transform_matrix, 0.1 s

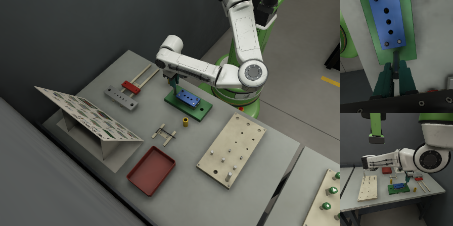R 602 -80 115, 0 0 -100, 100 0 0, 15. Base. Camera 1148 389 993, -39 -37 -85, -61 79 -6
matrix: -0.002 1.000 0.000 0.602 1.000 0.002 -0.002 -0.080 -0.002 0.000 -1.000 0.115; gripper: 0.015
base: 0.000 0.000 0.000

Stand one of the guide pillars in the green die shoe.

matrix: -0.001 1.000 0.001 0.602 1.000 0.001 -0.003 -0.079 -0.003 0.001 -1.000 0.112; gripper: 0.006
